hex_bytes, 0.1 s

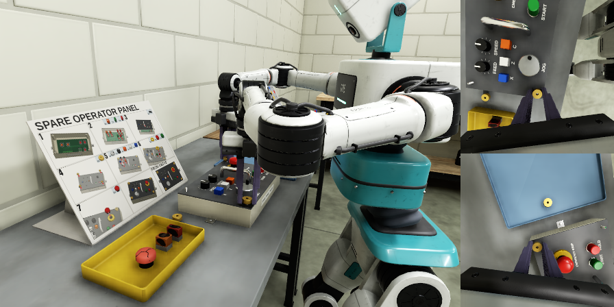R 0 333 1034, 0 100 0, 68 0 -74, 25. L 54 334 702, 0 100 0, 100 0 -9, 25. Base. Camera 407, 1 30 96, 100 -3 0

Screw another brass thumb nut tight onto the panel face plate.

8008008007FF7FDAA6FFF8028047F682080FA93FFF800800800
